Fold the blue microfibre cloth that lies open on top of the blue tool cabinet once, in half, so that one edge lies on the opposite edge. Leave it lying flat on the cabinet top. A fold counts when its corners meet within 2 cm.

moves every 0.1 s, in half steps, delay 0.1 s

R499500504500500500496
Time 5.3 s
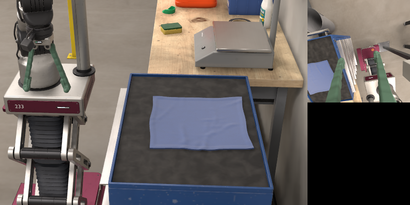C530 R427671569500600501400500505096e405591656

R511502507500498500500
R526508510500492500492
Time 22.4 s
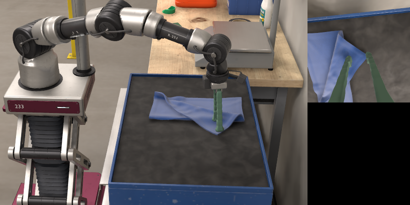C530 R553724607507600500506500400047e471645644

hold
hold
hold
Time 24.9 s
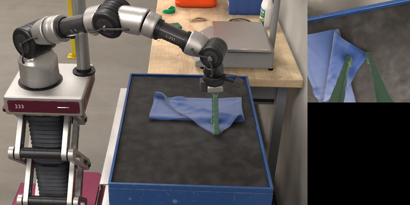C530 R551727608508600500499500400047e469642643

R500504518
R500504518
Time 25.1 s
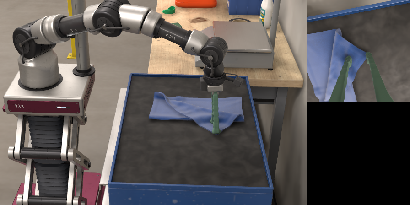C530 R552727610507600500499500400047e469641644

R500504518
R500506510500500500490
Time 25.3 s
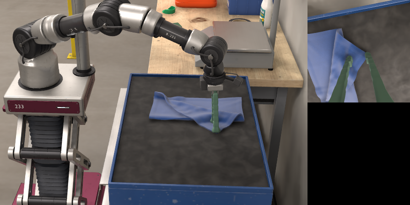C530 R551727611507600500499500400037e469641645

R499506506500500500490
R497506503500500500490
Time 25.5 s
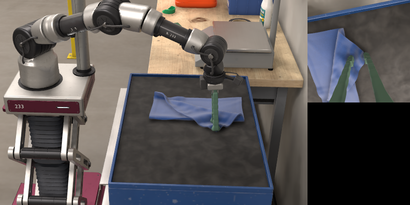C530 R552727612507600500499500400027e469640645

R499506504500500500490
R500506502498500500491
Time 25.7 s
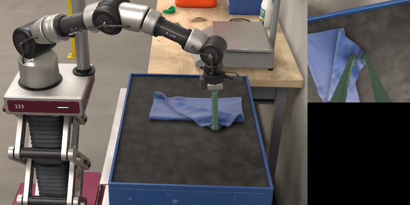C530 R551727612507600500499500400017e469640645

R500506502498500500491
hold
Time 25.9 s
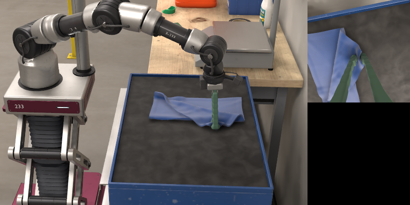C530 R552727612508600500499500400007e469640645

R497504503500500502495
hold
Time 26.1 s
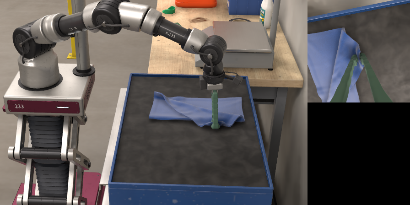C530 R552727612508600500499500400005e469640645

hold
hold
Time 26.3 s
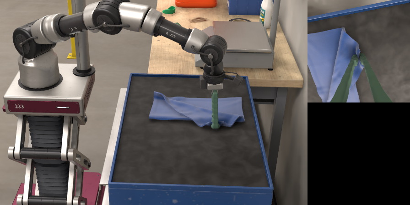C530 R551727612507600500499500400004e469640645

hold
hold
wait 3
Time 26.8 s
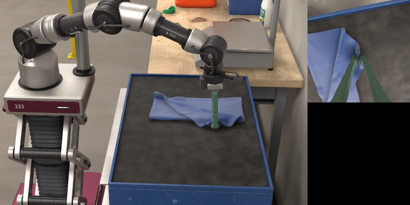C530 R552727612507600500499500400004e469640645

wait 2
R500492508500504500500
R501476513500508498500
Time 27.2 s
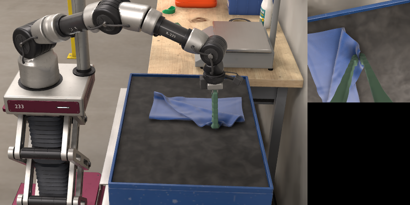C530 R552727612507600500497500400004e469639645

R503458521501516496500
R503448530503524497500
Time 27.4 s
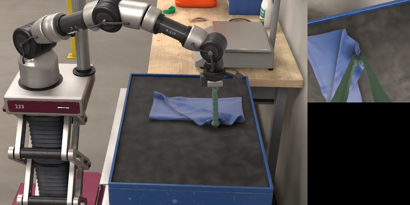C530 R552723614508600500492500400004e468636647

R509442543503530497500
R511444552503532497500
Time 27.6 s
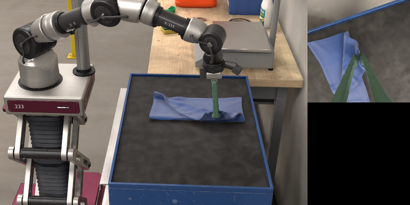C530 R552718616509600500484501401004e468634648

R515446559503534497500
R519454562503534495500
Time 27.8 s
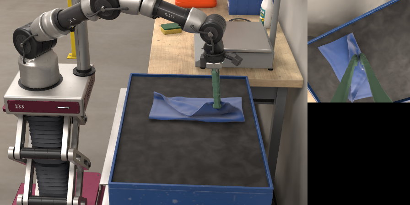C530 R554712622511599499472502404004e467630652

R527474568503534495500
R533494571503536495500
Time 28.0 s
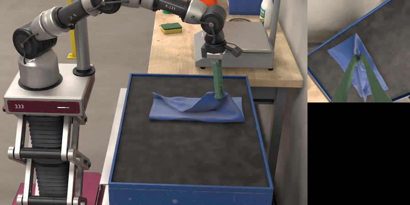C530 R556708629513599499460504409004e467627656

R538512566503534495500
R539526562503534495500
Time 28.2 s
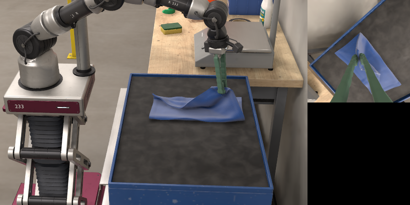C530 R560708636514599498448506415004e468626661

R535532551503530495500
R527534541503526497500
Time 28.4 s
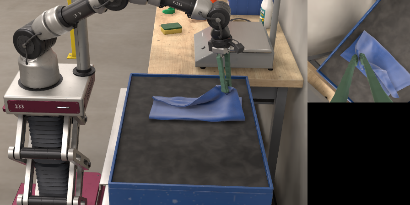C530 R565712644516599497436508424004e473629666

R518530527501518496500
R510522517500512498500
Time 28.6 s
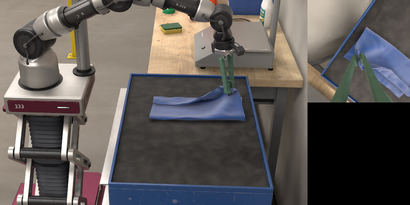C530 R568716647517599497430509429004e475631668

R504512511
R501504504
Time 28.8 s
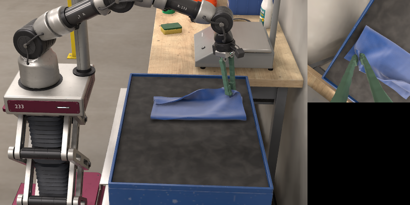C530 R568717648517599497429510431004e475631669

hold
hold
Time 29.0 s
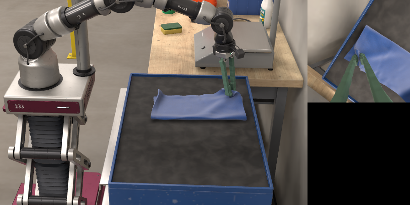C530 R568717648517599497429510431004e475631669

hold
hold
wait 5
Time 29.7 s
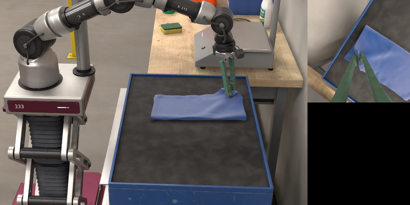C530 R568717648517599497429510431004e475631669

hold
hold
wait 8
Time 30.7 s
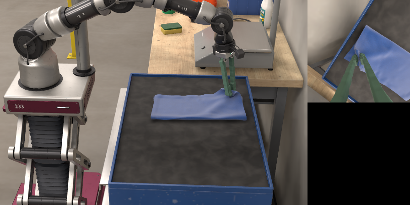C530 R568717648517599497429510431004e475631669

hold
hold
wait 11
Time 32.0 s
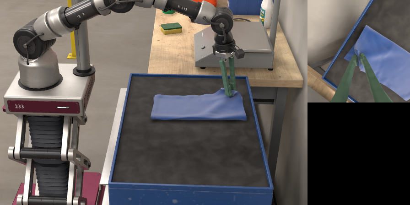C530 R568717648517599497429510431004e475631669

hold
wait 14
R505512513
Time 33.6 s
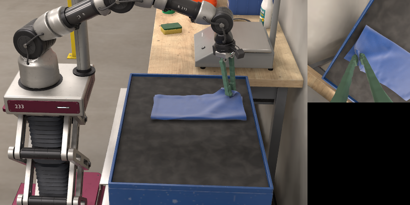C530 R568717648517599497429510431004e475631669

R511526523500502500500
R511534525
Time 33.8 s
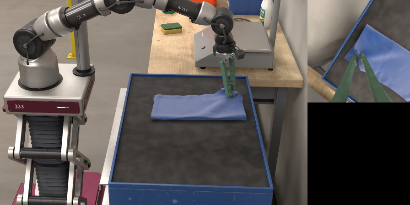C530 R569720650517599497428510431004e477633670

R508532518499500498530
R504520509
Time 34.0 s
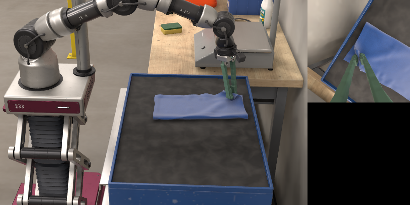C530 R570723651517599497428510431006e478634670

R501506504
hold
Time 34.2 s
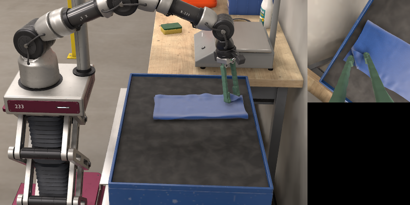C530 R571725652518598496428510431034e478635671

R499496504
R499484504
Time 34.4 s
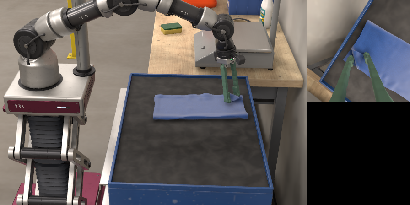C530 R571725652518598496428510431034e478635671

R499470504500502500514
R497452503501508502500
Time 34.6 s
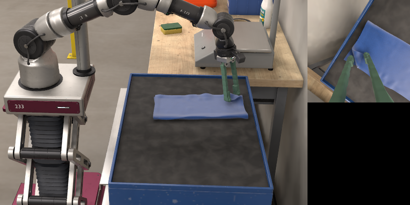C530 R571723652518598496428510431035e478634671

R493440504501514504540
R487432505503522507500
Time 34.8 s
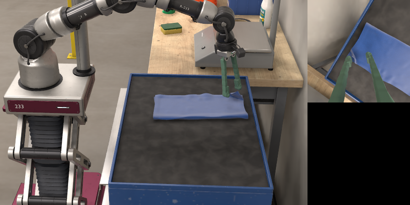C530 R570717652517599496425510434052e477633672

R480428508502528509534
R477434509503526507500
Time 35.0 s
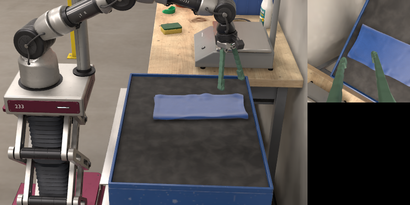C530 R568707652513599495418508444095e476630674

R475446509503522507500
R478460507503516507500
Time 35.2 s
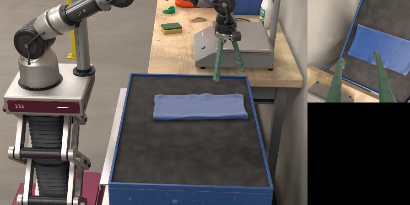C530 R565701653510599495413507451096e475628675

R484476509501510504500
R492488506500506502500
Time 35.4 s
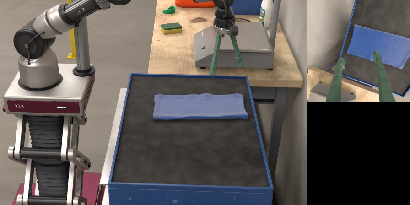C530 R563698654509600496411506455096e474627676

hold
hold
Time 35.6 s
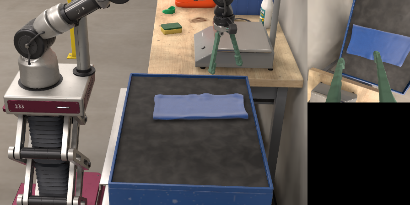C530 R563697654508600495410505456096e474626676

R500500502
hold
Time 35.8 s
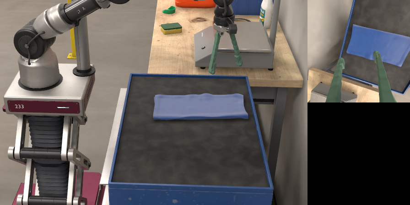C530 R563697654508600495410505456096e474627676

hold
hold
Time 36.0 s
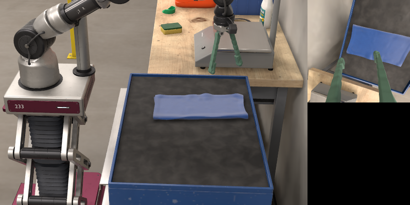C530 R563697654508600495410505456096e474626676

hold
hold
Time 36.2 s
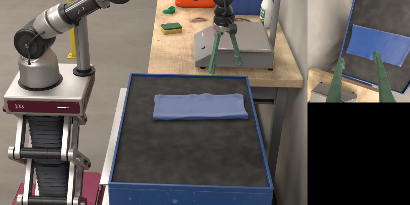C530 R563697654508600495410505456096e474626676

hold
hold
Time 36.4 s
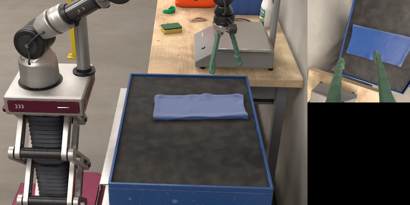C530 R563697654508600495410505456096e474626676

done
